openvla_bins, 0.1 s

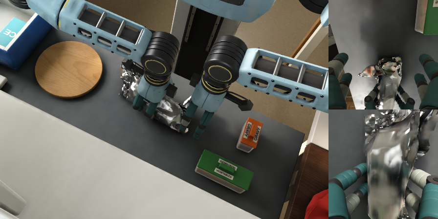R -31 -18 913, -11 43 90, 53 -74 42, 43, tips 19 -29 131, 19 31 131, -19 29 131, -19 -31 131. L 90 3 848, -11 43 90, -48 77 -42, 110, tips 18 63 131, 19 -63 131, -19 -62 131, -19 63 131. Base. Camera 834, 11 -43 -90

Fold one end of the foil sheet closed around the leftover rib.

128 128 128 128 128 128 64 128 128 128 128 128 128 128 128 128 128 128 128 129 127 130 126 129 131 252 128 128 128 128 128 128 128 128 128 128 128 128 128 128 128
